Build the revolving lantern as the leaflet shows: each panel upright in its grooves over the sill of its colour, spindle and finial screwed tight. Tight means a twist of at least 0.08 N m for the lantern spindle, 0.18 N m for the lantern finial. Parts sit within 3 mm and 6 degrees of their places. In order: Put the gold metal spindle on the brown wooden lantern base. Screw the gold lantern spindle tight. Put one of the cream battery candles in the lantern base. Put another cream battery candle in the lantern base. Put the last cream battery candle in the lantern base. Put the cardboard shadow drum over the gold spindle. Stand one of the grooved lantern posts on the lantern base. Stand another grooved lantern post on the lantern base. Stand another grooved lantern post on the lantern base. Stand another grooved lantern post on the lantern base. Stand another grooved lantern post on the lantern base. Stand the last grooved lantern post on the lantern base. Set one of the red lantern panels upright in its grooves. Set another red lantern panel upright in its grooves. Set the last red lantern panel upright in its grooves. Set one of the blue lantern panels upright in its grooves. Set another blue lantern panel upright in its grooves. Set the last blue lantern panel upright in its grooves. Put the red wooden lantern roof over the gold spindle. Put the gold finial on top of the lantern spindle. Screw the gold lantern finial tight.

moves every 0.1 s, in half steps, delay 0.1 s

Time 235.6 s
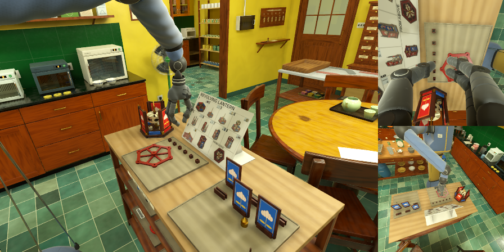C526 R485612492496600498417496444024t500476677i515522678m485522678e462476400

R580508406501498497500t500499500i500501500m500501500
R580508409e504532436
R580508409501498497500e503536441
R580512406e501526452
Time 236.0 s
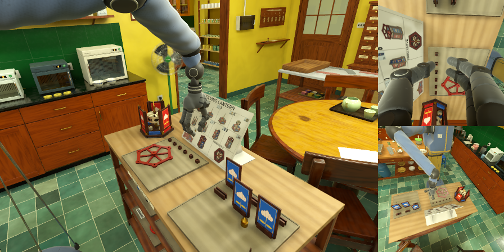C526 R503615472497600499418497443025t500475677i515523678m485523678e463480384

R580508406501498497500t500499500i500501500m500501500e499516461
R580508409e499520465
R580508409500498496500e500538462
R574508415e500538469
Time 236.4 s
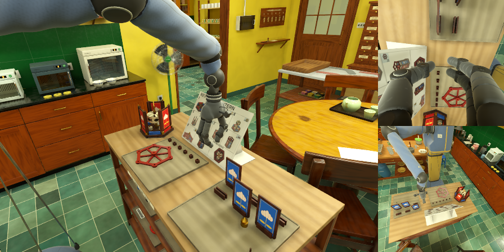C526 R521618452498600499418498442027t500475677i515524678m485524678e463484373

R565508419
R548504441499498498500
R530500462
R512498485
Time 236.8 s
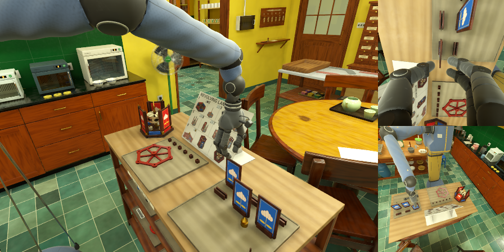C526 R535620437499600499419499441027t500474677i515524678m485524678e463489367

R502496496501500497500
hold
hold
hold
